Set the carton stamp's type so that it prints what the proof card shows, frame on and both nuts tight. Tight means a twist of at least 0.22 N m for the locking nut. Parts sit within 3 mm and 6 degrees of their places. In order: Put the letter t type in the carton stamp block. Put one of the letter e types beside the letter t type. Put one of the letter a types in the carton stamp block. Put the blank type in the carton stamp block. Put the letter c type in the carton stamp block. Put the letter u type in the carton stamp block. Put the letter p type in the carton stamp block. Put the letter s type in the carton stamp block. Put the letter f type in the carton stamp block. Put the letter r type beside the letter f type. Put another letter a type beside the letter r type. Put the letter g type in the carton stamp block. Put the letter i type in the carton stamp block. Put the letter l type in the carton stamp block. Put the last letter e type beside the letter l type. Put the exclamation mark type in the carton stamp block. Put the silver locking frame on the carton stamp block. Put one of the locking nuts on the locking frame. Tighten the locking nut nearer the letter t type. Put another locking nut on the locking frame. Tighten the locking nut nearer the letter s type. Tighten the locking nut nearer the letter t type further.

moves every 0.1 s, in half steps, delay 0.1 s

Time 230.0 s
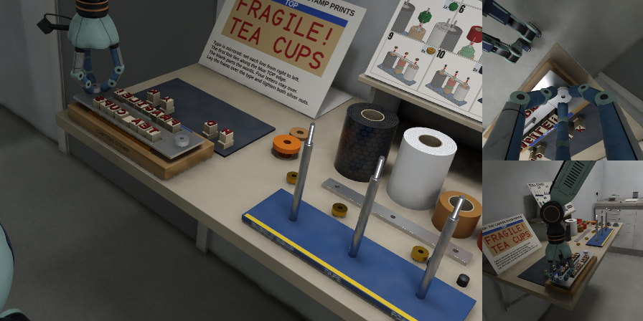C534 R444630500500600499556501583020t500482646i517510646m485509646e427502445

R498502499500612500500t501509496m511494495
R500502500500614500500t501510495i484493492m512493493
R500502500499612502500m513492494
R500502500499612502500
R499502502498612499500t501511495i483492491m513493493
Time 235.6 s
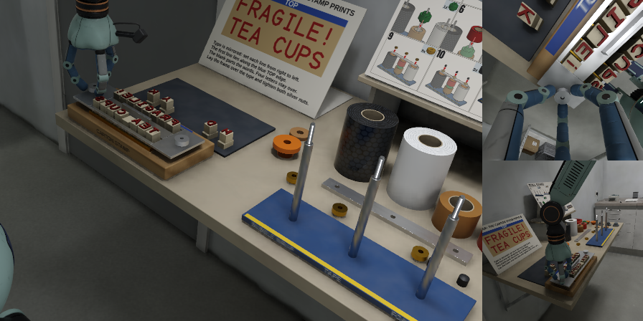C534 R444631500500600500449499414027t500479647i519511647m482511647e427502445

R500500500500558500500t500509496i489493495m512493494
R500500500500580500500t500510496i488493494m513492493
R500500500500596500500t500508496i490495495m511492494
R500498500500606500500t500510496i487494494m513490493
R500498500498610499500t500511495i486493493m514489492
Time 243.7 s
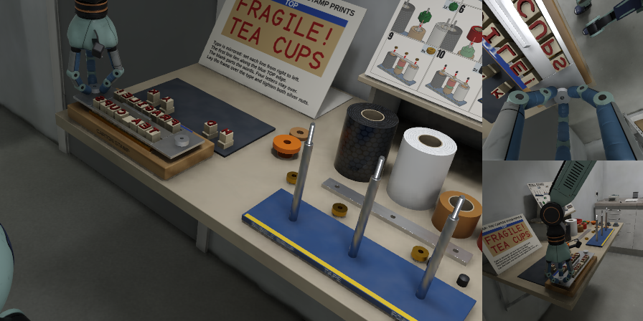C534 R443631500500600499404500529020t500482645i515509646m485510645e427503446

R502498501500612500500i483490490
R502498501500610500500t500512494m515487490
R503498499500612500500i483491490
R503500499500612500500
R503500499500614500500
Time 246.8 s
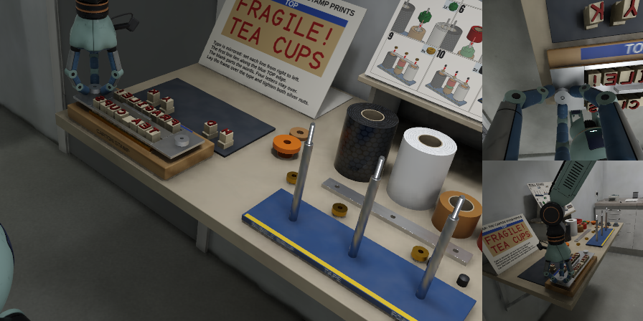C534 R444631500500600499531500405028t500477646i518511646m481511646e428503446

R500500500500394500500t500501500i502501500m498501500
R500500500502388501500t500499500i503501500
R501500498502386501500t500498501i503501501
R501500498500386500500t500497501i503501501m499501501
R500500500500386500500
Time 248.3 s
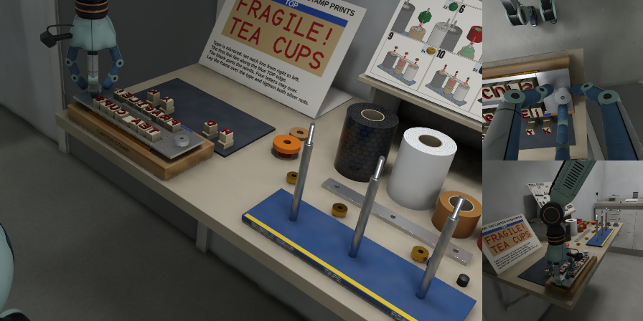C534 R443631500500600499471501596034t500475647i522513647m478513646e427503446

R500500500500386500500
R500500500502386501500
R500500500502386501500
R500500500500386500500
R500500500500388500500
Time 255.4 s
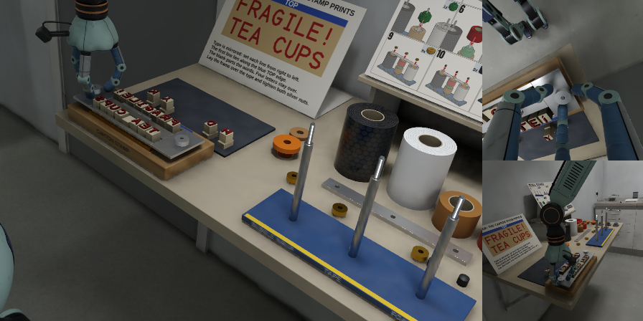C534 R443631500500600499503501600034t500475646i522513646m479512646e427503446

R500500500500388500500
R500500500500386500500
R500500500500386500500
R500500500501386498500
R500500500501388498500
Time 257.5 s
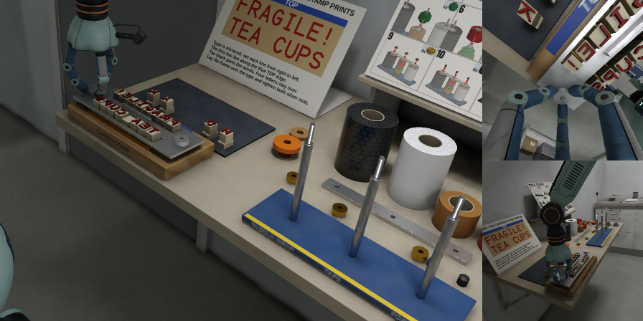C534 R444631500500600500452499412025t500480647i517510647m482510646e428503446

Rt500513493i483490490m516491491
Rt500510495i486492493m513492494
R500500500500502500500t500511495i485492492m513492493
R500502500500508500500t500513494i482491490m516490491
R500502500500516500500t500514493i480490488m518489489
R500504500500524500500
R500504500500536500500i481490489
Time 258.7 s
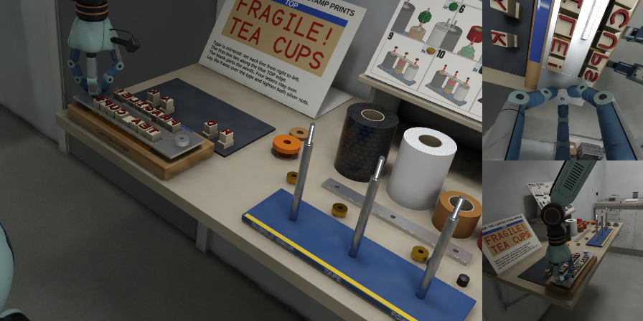C534 R444632500500600500416500445019t500483645i516508645m485510645e428503446

R500504500500558500500t500520489
R500504500497556501500
R499504502497552501500
R499504502500548500500
R500502500500546500500i471488481m526482481
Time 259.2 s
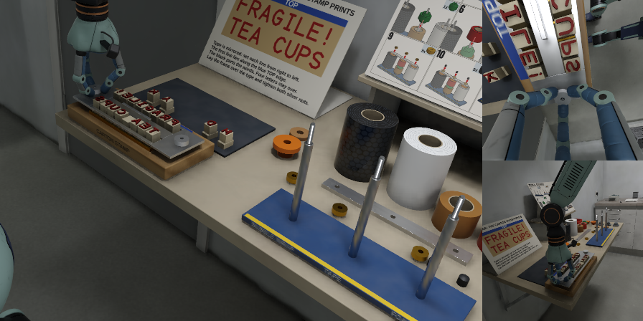C534 R444632500500600499400500494019t500483645i516507645m485510645e428503446

R500502500500542500500
R499504502500540500500t500518491i473490484m523483484
R499504502500540500500t500519489i472490482m524482482
R500502500500538500500t500520489i471489481m526482481
R499504502500538500500i471489481
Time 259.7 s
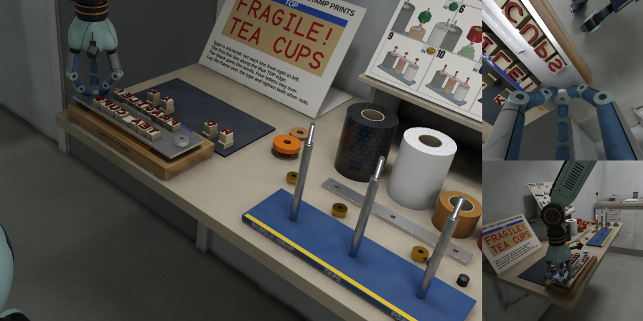C534 R443632500500600500406500533019t500483645i515508645m485509645e428503446

R501504503500540500500
R501502503500540500500
R501502503499540502500
R501502503499540502500
R502502501500538500500
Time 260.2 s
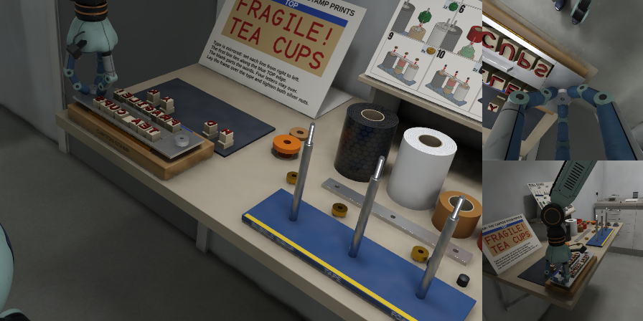C534 R443632500500600500423500564019t500483645i515508645m485509645e428503446

R501502503500538500500
R501502503500538500500
R502502501500540500500
R502502501500540500500
R502502501500540500500
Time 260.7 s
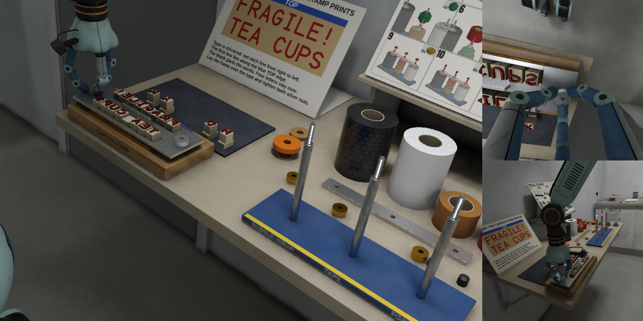C534 R443632500500600499451500587019t500483645i515508645m485509645e428503446

R502502501500538500500
R502502501500538500500i470490481m526482480
R502502501500538500500
R502502501500540500500
R502502501500540500500
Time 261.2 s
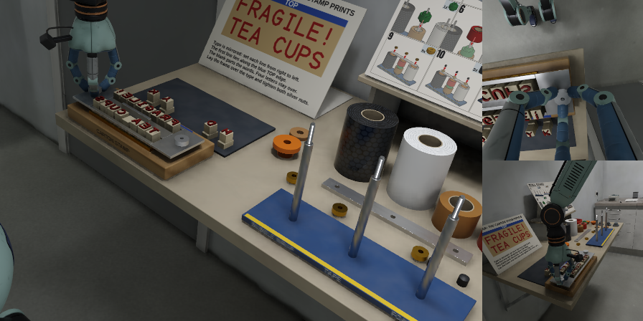C534 R443632500500600499485501599019t500483645i515508645m484509645e428503446

R502502501500538500500
R502502501500540500500
R502502501500540500500
R502502501500538500500
R502502501500538500500
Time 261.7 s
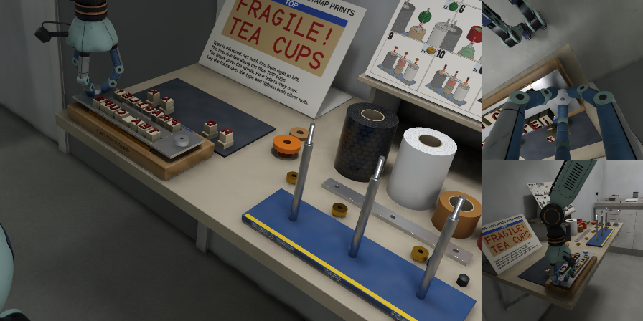C534 R443632500500600499522501598019t500483645i515508645m484509645e427503446

R502502501500540500500
R503502499500538500500
R503502499500538500500
R503502499500540500500
R503502499500534500500
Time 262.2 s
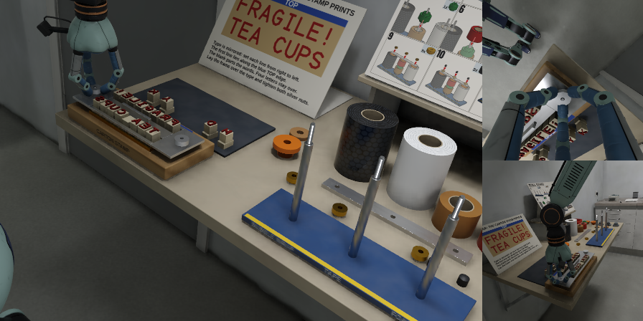C534 R443632500500600499554501584019t500483645i515508645m485509645e427503446

R503502499500524500500
R503502499500516500500
R503502499500514500500
R503502499500514500500i469492481m526481480
R503502499500514500500
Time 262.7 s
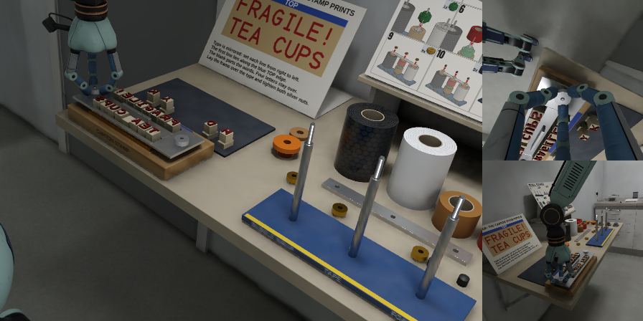C534 R443632500500600499571500571019t500483645i516508645m485510645e428503446

R503502499500514500500
R503502499500514500500
R503502499500514500500
R503502499500514500500
R503502499500514500500
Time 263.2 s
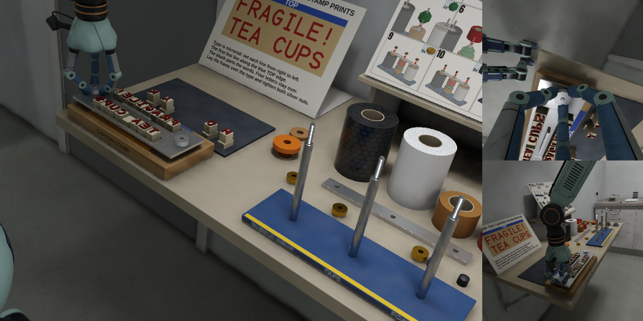C534 R443632500500600499579500562019t500483645i516508645m485510645e428503446

R503502499500514500500
R503502499500514500500i469493481m526480479
R500500500500500500500
hold
hold
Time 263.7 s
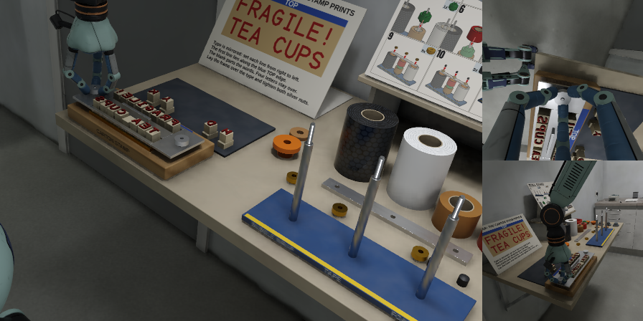C534 R443632500500600500584500555019t500483645i515508645m485510645e428503446

hold
hold
R502500501500516500500
R500500500500534500500
R500500500500540500500
R501500498500538500500
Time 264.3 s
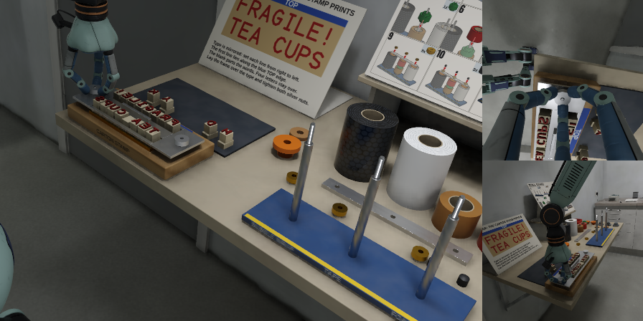C534 R443632500500600499589500546019t500483645i515508645m485510645e428503446

R501500498500524500500
R500500500500510500500i475486483m523478480
Ri478483483
hold
R497500501500502500500t500520490i479482485m522478481
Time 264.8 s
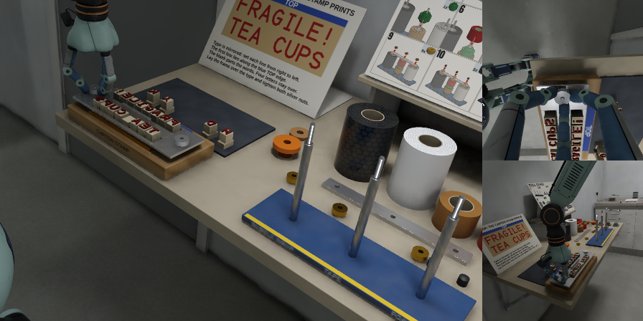C534 R444632500500600499596500530019t500482645i510515644m487511644e428503446

R497500501500510500500
R497500501500520500500i480481485
R497500501500526500500
R497502501500524500500t500519489i481482485m520478482
R497502501501516498500t500519490i481482486m518479484
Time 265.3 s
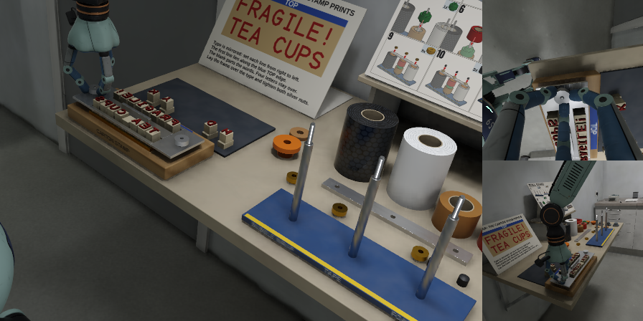C534 R444632500499600499599501516018t500482646i511513645m488510644e428503446

Ri482483486m517479484
hold
Ri481482486m518479484
R496502501500502500500
R496502501500512500500
R496502501500522500500i482481486
R495502503500524500500
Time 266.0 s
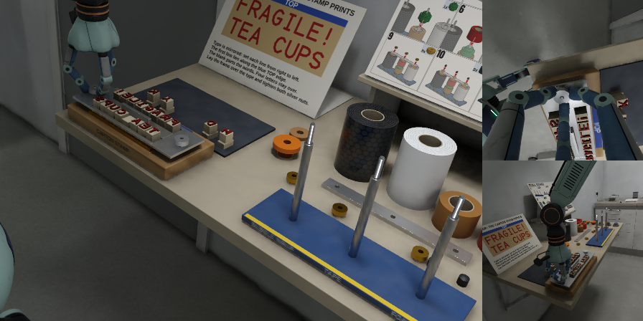C534 R444632500500600499600500509018t500481646i512512645m488510644e428503446

R495502503500524500500
R495502503501516498500i482482486m516478484
hold
hold
R499500502500500500500
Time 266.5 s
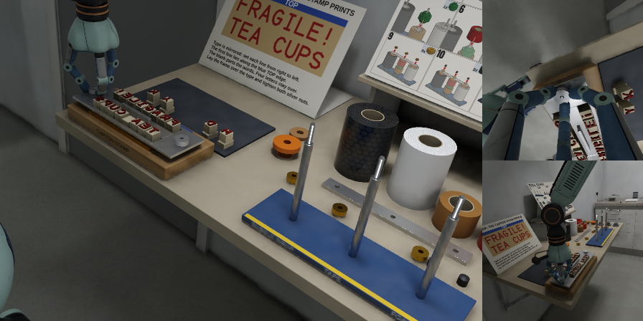C534 R444632500500600500600500495019t500481646i514511645m489511644e428503446

Rt500520489i482482486m515477485
hold
hold
R500500500500500500500m514478486
Rt500522489i483482487m513478486
hold
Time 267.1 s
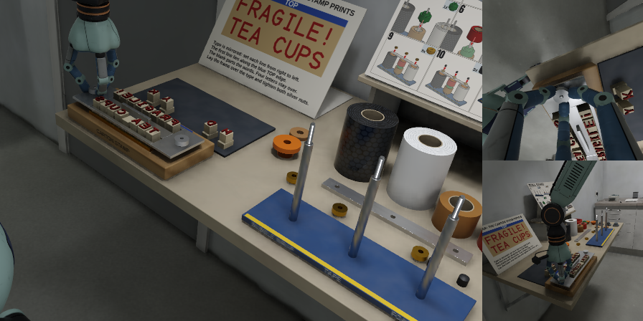C534 R444632499500600500600500496018t500480646i514509645m489509644e428503446

R497500501
R500500500500500500500
Rt500523488m512479487
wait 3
R497500501t500513494i490491494m507489494
R492500504499504497500t500501500i499499500m501499500
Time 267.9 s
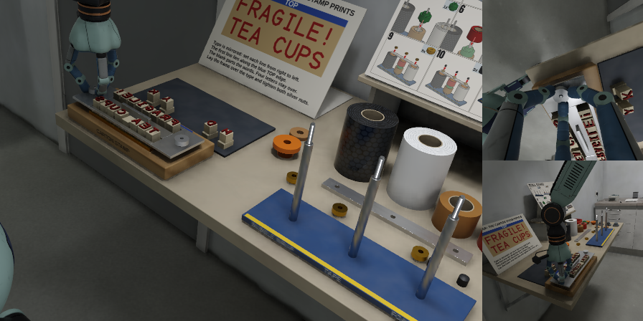C534 R444632499499600500600501496018t500479646i514509645m489508644e428503446

R492500504499506497500t500498500i502501500m498501500
Rt500496500i504501500m497501500
Rt500495500m497499499
hold
Rt500499500
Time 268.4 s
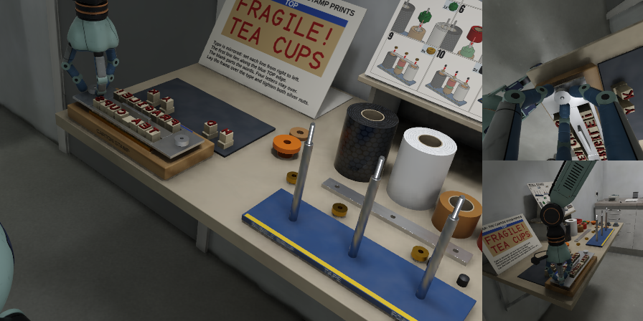C534 R444632500500600499600500494028t500475646i518511645m485513645e428503446

Rm499497499
hold
R499498502m500497499
R499496502
R500494500m502498499
R500490500
R500486500m503499499
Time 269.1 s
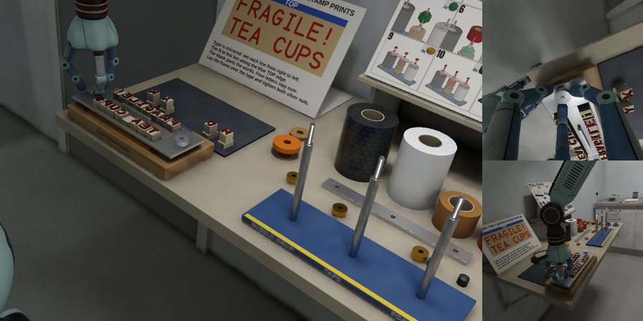C534 R443631500500600499600500494029t500474646i518511646m482510644e427503446

R501484498500498500500
R503480497500492500500i502501500m498502501
R509478492500480500500i503502500m495503502
R517484486500466500500t500499500i504502501m494503503
R523492480500452500500m495503502
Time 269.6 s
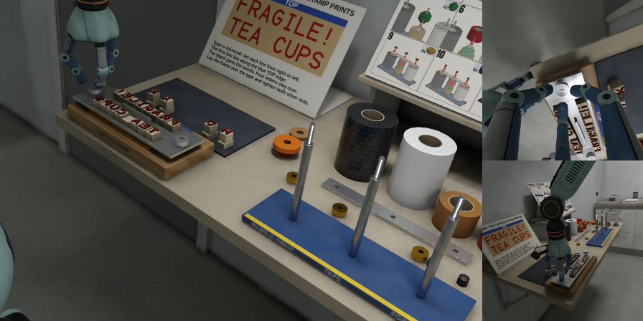C534 R444626499500600500600500501029t500474646i520512645m483510644e426501442

R531496474500438500500
R539500468498422499500
R545502462498406499500
R548500458500398500500
R551500457500394500500
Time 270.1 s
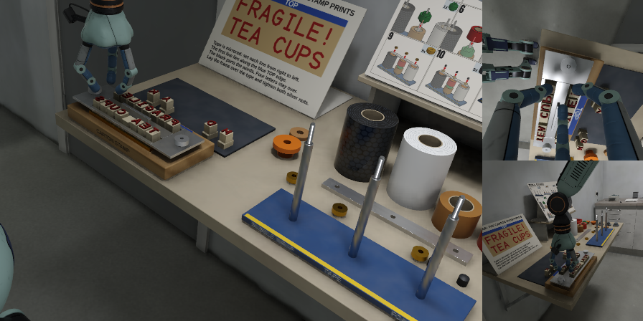C534 R453625491500600499579500561036t500474646i522513646m478513646e428499438

R554500454500390500500
R553500456499392497500
R553500456499390497500
R553500456498390499500
R553500456500392500500
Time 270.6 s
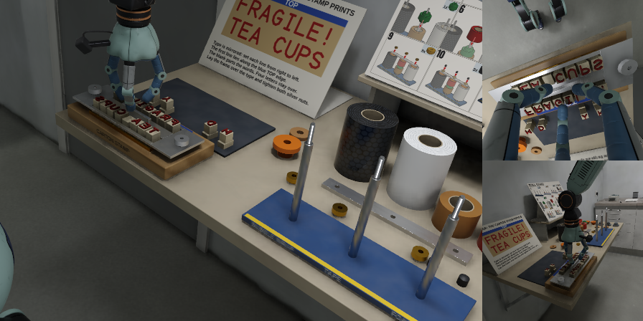C534 R467625479500600500491500600036t500474646i522513646m478513646e431498433

R554500454501390498500
R552500455501392498500
R552500455499392497500
R548500460499400497500
R542500465498412499500
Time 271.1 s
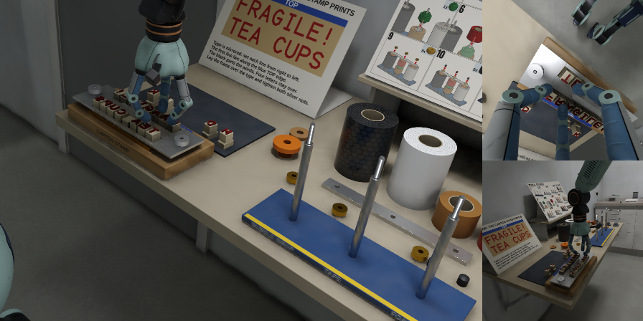C534 R481625467499600500411500546036t500474646i522513646m478513646e436498430

R537500469500426500500
R529500475501440498500
R520502483501456498500
R512504489498472499500
R506506494498484499500
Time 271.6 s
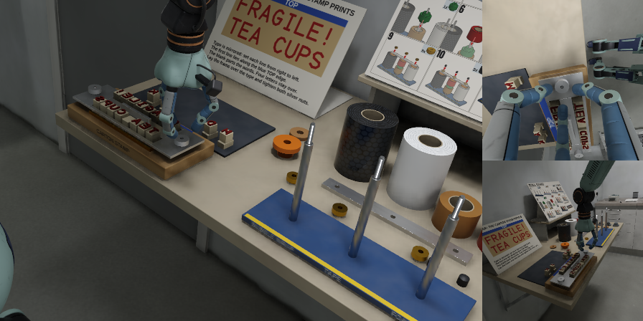C534 R490625459499600500401499484036t500474646i522513646m478513646e439499429

hold
hold
hold
R499504502
R499508502
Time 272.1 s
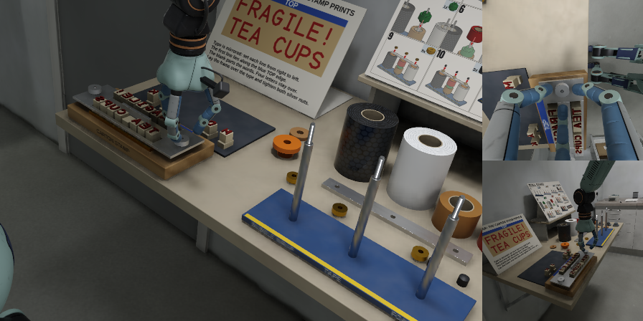C534 R490626458500600499403500477036t500474646i522513646m478513646e440500429

R499512502
R500514500
R500514500
R500514500
R500510500
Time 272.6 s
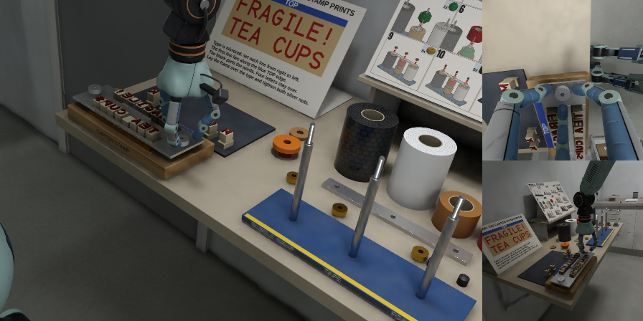C534 R490629459500600499403499477036t500474646i522513646m478513646e442501430

R500506500
hold
R500502500
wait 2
Rt500504500i496498500m503498500
hold
